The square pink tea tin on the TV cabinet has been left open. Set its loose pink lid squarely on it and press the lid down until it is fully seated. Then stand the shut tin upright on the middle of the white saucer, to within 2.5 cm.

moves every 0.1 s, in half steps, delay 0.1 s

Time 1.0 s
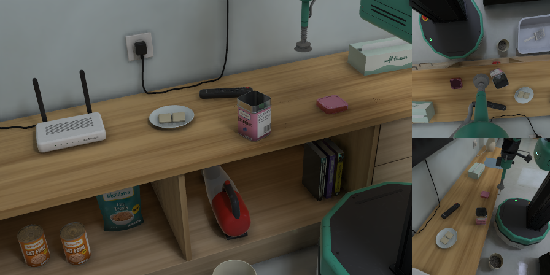C532 R554621550500600500406500466040e590484534

hold
R502504499
R502514499e500516500
R501528502e502530499
R501540502e498542501
R500550500e492546503
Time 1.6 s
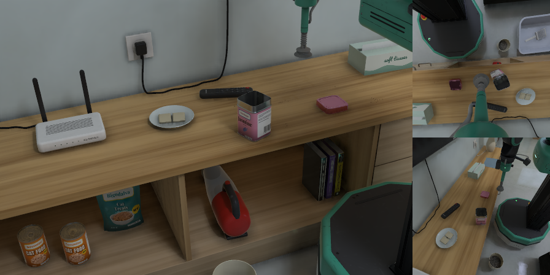C532 R554626551500600500406500466040e590487534

R502550499e494546502
R503542500e500542500
R503538500e500540500
R503538500e500540500
R500540500e500542500
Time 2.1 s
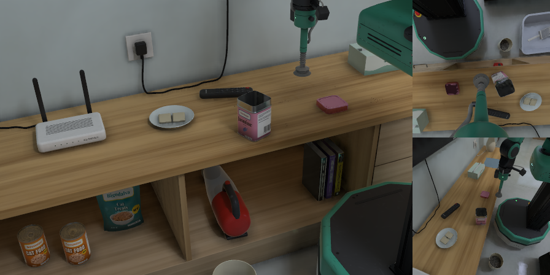C532 R555639550500600500406500466040e589500534

R500540500e500542500
R500540500e500540500
R503536500e502538499
R503528500e505534497
R502516499e507522495
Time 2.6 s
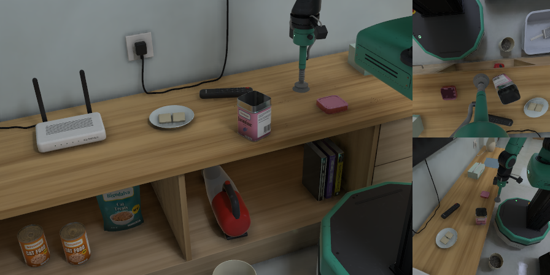C532 R555650551500600500406500466040e589511534

R500504500
hold
hold
hold
hold
R506500505
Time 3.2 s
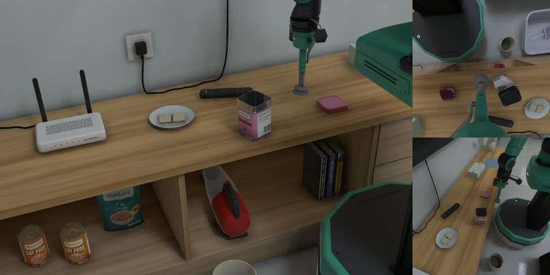C532 R554651551500600500406500466040e590514534

R512502513
R519506523
R526508533
R531512544
R536516550
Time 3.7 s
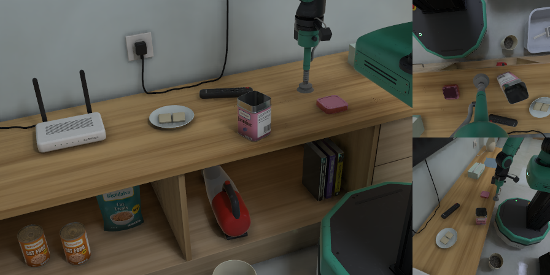C532 R559653557500600500406500466040e592514537

R539518555
R543520560
R546522561
R545522559
R543526557
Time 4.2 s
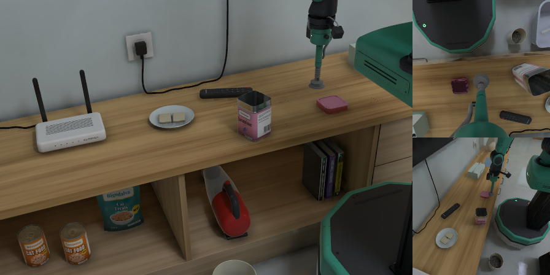C532 R570659573500600499406500466040e595518548

R541528554
R538530549
R535530546
R531530540
R527532535
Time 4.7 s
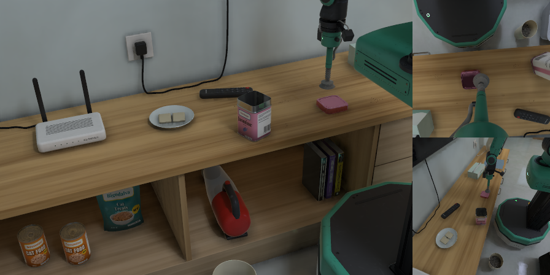C532 R580667587500600499406500466040e598525559

R524532530
R519530526
R514528520
R512524513
R510522510
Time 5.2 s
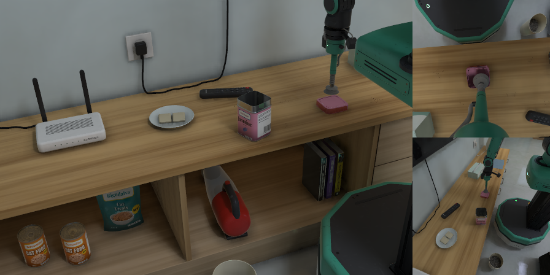C532 R586676594500600500406500466040e600534569

R507518507
R505512504
R504506502
hold
hold
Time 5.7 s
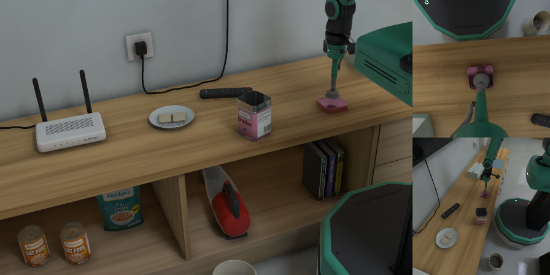C532 R587679595500600500406500466040e600537570

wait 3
R502498499
hold
hold
R502500499
R502502499
R503506500
R503510500
R503512500
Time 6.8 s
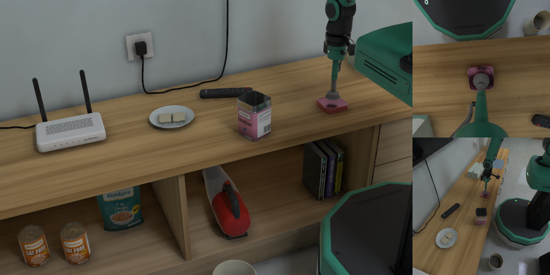C532 R587681595500600500406500466040e600537571

R503512500501500502460
R502510499
R500508500500500500500
R501508502
R501506502
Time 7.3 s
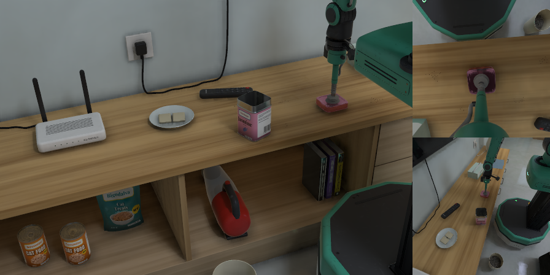C532 R587684595500600500406500466000e600540572

R501506502
hold
hold
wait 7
R500502503
hold
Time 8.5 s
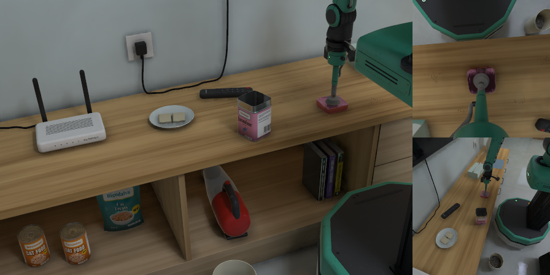C532 R587684595500600500406500466000e599541572

R500502503
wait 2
R501498502
R501492502
R501482502
R500474503
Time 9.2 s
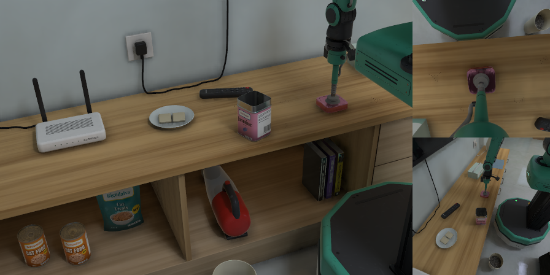C532 R587683596500600500406500466000e600540572

R497468500
R498464497498498501500
R495458496498496501500
R490452497499494498500
R487452495499492498500
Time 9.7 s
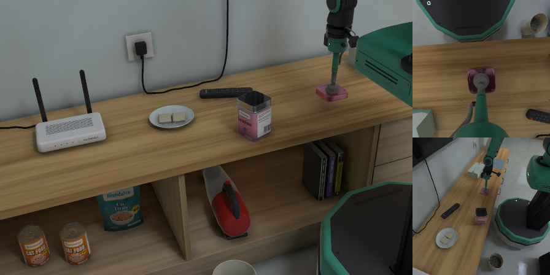C532 R586673595499600500407500464000e601533568

R483452493500490500500
R480452490498490501500
R476456487497488500500
R468462486499488498500
R463466482500488500500
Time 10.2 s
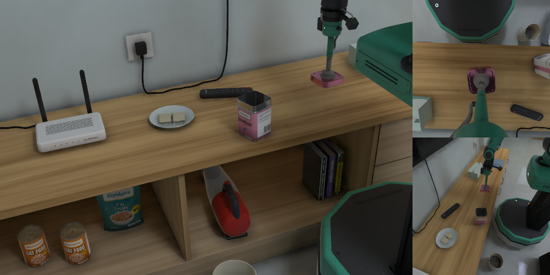C532 R579659591500600500411500454000e601522559

R458468479498486501500
R452472478498486501500
R451478479498486501500
R452482478498488501500
R451486476500490500500
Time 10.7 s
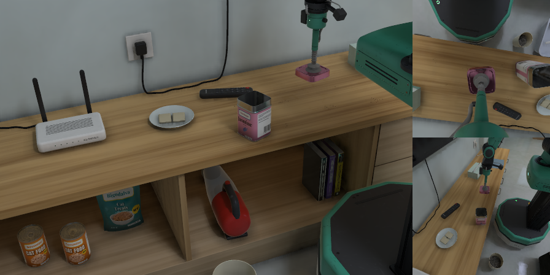C532 R568652585500600500417500444000e598518553

R450490474500490500500
R450492474498492501500
R449492477498494501500
R454496476498496501500
R458500479
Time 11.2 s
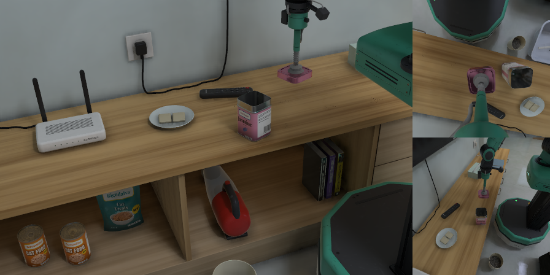C532 R554649578500600500422500438000e592518548

R464502481498498501500
R471502486
R477500492
R487500495
R494502499
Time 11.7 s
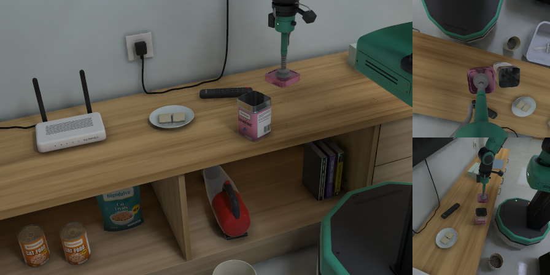C532 R545649574500600499423500437000e587520545

hold
R500500503
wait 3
R496502498
R491502494
R483502490
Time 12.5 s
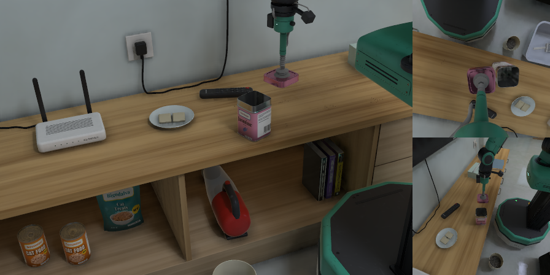C532 R545649573500600499423499437000e586520545

R475502486501500502500
R470502485
R466502483
R464504481
R467506482500498500500
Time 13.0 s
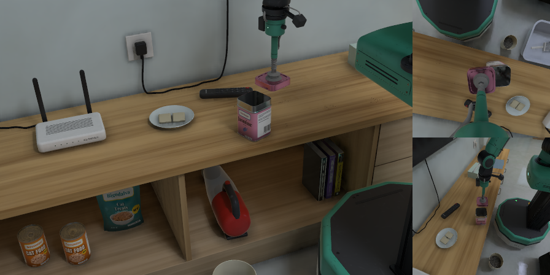C532 R537650569499600500423500437000e582522542

R468506486
R470510485
R475510486
R478510486
R481508491501500502500
